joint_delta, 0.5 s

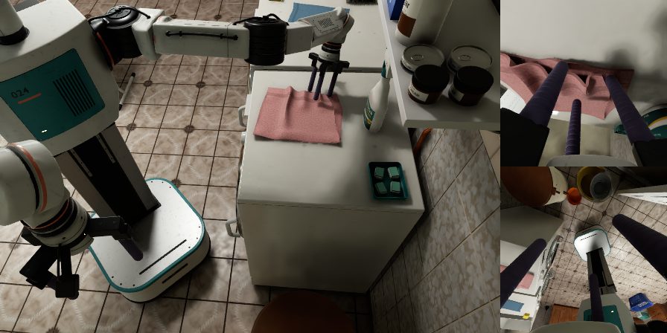R joints 146 19 43 92 117 91 -9, 591 -97 1212, 0 -1 -100, 41 -91 0, 116. L joints 93 35 -68 72 -134 110 8, 333 754 877, 13 -36 -93, 54 81 -24, 69. Torso joints 784. Camera 951 -16 1789, -48 33 -81, 64 77 -5

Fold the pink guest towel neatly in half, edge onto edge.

L528494479512475517492503
